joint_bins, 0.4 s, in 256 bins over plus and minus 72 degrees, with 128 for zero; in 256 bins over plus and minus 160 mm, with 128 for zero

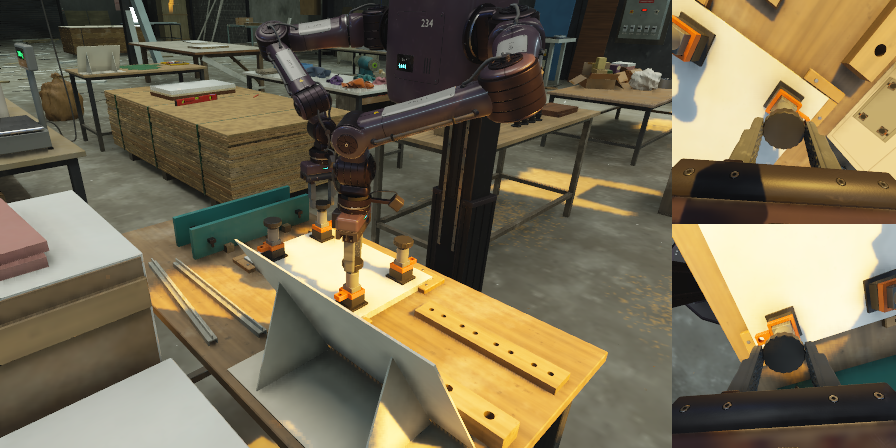R joints 83 40 -120 120 -62 -21 -97, 319 -144 130, 0 0 -100, 99 -12 0, 47. L joints 75 40 -101 96 -70 -14 91, 447 177 130, 0 0 -100, 79 61 0, 46. Torso joints 878. Base. Camera 988 887 625, -52 -75 -42, -82 57 1

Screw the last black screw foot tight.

119 132 139 127 121 124 216 95 138 126 114 130 136 134 42 93 128 128 128 128
